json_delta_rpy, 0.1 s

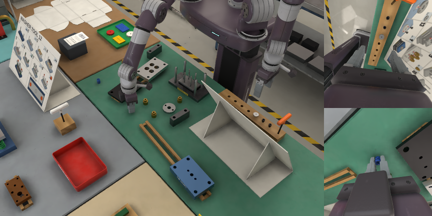R 557 -25 868, 0 0 -100, -36 -93 0, 16. L 143 360 1032, 0 0 -100, 99 10 0, 72. Base. Camera 1082 843 1974, -43 -52 -74, -78 63 0

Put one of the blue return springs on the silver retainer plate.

{"right": {"position": {"x": -7.7, "y": 2.0, "z": 8.9}, "rotation": {"roll": 0.0, "pitch": 0.0, "yaw": -1.8}, "grip": 0.00}, "left": {"position": {"x": 0.4, "y": 0.1, "z": 0.0}}}
